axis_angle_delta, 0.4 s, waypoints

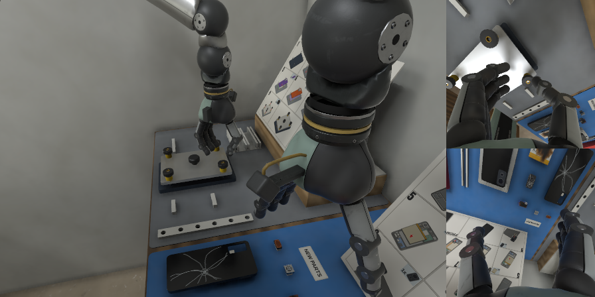R 398 -220 193, 0 0 -100, 0 100 0, 126, tips 0 -75 145, 23 74 147, 0 74 147, -23 74 147. L 509 162 93, 0 0 -100, 40 -92 0, 38, tips 0 28 145, 23 -27 147, 0 -27 147, -23 -27 147. Base. Camera 188 -349 464, 46 71 -53, 82 -57 -5

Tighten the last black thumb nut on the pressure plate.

right position: 0.0 0.0 0.0; thumb: 0.0 0.0 0.0; index: 0.0 0.0 0.0; middle: 0.0 0.0 0.0; ring: 0.0 0.0 0.0
left position: 0.8 1.5 0.1; rotation: 0.00 0.00 1.00 50.6; gripper: 3.9; thumb: 0.0 0.1 0.0; index: 0.0 0.0 0.0; middle: 0.0 0.0 0.0; ring: 0.0 0.0 0.0
base: 0.0 0.0 0.0
